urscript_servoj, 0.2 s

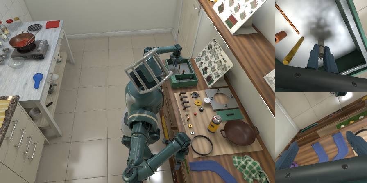R joints 42 94 -13 130 -67 110 -138, 270 -367 297, 0 0 -100, 0 100 0, 110. L joints 123 107 -127 75 -98 83 -149, 245 690 68, 0 1 -100, -86 50 0, 12. Torso joints 431. Base. Camera 139 -852 1390, -12 65 -75, 99 16 -1
servoj([0.7416, 1.6481, -0.2209, 2.2685, -1.1727, 1.9228, -2.4090]) # right
rq_move(0) # right
servoj([2.1493, 1.8683, -2.2170, 1.3076, -1.7083, 1.4426, -2.5980]) # left
rq_move(228) # left
set_torso([0.431])
set_base([0.000, 0.000, 0.0000])

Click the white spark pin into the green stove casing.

servoj([0.7368, 1.6191, -0.1997, 2.2680, -1.1780, 1.9508, -2.3908]) # right
servoj([2.1498, 1.8638, -2.2384, 1.2964, -1.7001, 1.4263, -2.6016]) # left
rq_move(241) # left
set_base([0.000, 0.000, -0.0001])
